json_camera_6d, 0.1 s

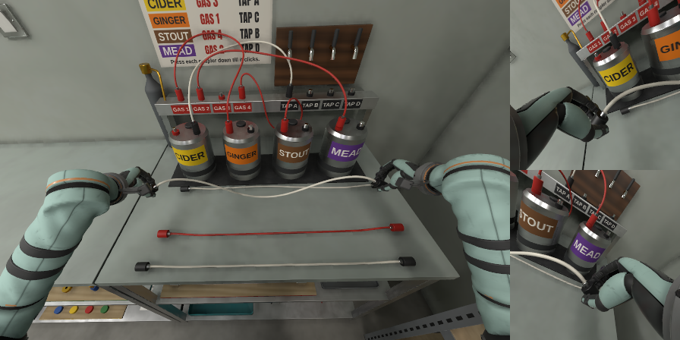R 333 36 500, -17 55 82, 25 -78 57, 17, tips 13 25 105, 17 55 105, 4 55 105. L -280 53 508, 18 51 84, 38 76 -54, 17, tips 13 -25 105, 18 -54 105, 3 -55 105. Base. Head 0 32. Camera 540, -3 -72 -70
{"right": {"position": [0.333, 0.036, 0.500], "rotation": [-0.954, -0.301, -0.003, 0.245, -0.782, 0.574], "gripper": 0.017, "thumb": [0.013, 0.025, 0.105], "index": [0.017, 0.055, 0.105], "middle": [0.004, 0.055, 0.105]}, "left": {"position": [-0.280, 0.053, 0.508], "rotation": [0.910, -0.411, 0.059, 0.377, 0.755, -0.536], "gripper": 0.017, "thumb": [0.013, -0.025, 0.105], "index": [0.018, -0.054, 0.105], "middle": [0.003, -0.055, 0.105]}, "base": [0.000, 0.000, 0.000], "head": [-0.001, 0.557]}

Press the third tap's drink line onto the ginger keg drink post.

{"right": {"position": [0.332, 0.022, 0.495], "rotation": [-0.925, -0.377, -0.045, 0.292, -0.782, 0.550], "gripper": 0.002, "thumb": [0.014, 0.040, 0.100], "index": [0.017, 0.046, 0.103], "middle": [0.004, 0.050, 0.103]}, "left": {"position": [-0.272, 0.037, 0.504], "rotation": [0.872, -0.489, 0.035, 0.437, 0.743, -0.507], "gripper": 0.002, "thumb": [0.015, -0.039, 0.100], "index": [0.017, -0.044, 0.102], "middle": [0.003, -0.050, 0.103]}, "base": [0.000, 0.000, 0.000], "head": [-0.002, 0.558]}
